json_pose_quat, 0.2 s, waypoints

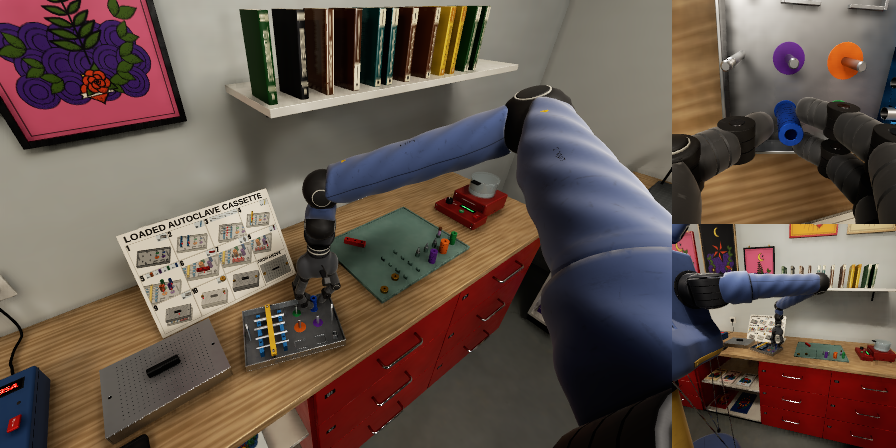R 703 -237 55, 2 8 -100, 15 99 9, 15, tips 0 -20 177, 15 18 178, -15 18 178. Base. Camera 137 -44 754, 73 -34 -59, -42 -91 0
{"arm": {"position": [0.703, -0.237, 0.055], "rotation": [0.007, 0.075, 0.996, 0.042], "gripper": 0.015, "thumb": [0.000, -0.020, 0.177], "index": [0.015, 0.018, 0.178], "middle": [-0.015, 0.018, 0.178]}, "base": [0.000, 0.000, 0.000]}

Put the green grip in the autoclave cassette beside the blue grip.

{"arm": {"position": [0.704, -0.237, 0.060], "thumb": [0.000, -0.020, 0.176], "index": [0.015, 0.019, 0.178]}}
